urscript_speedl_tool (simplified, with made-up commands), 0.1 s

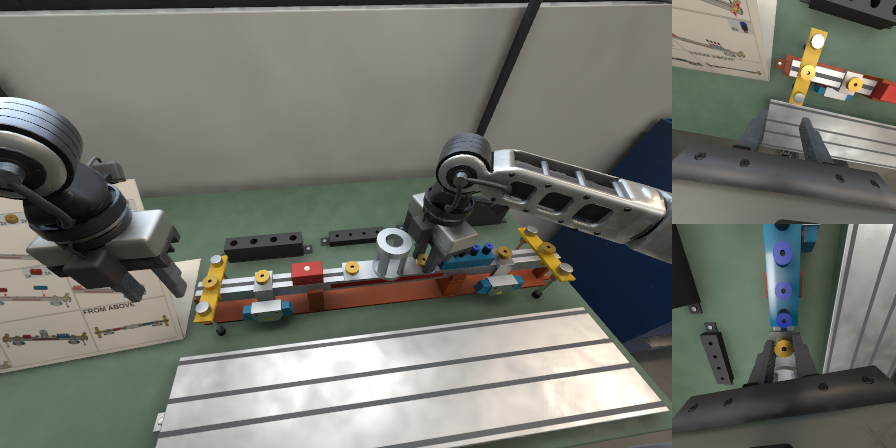R 166 395 291, 0 100 0, 33 0 -94, 25. L -242 312 180, 0 100 0, 99 0 12, 46. Base. Head -7 46. Camera 506, 0 72 70, 100 0 0

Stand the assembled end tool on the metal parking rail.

right: speedl(in_tool([0.002, 0.009, 0.010, 0.03, 0.02, 0.68]), a=5)
right: rq_move(255)
left: speedl(in_tool([0.000, 0.000, 0.000, 0.00, 0.00, 0.00]), a=5)
left: rq_move(149)
set_base([0.000, 0.000, 0.00])
set_head([0.00, 0.00])
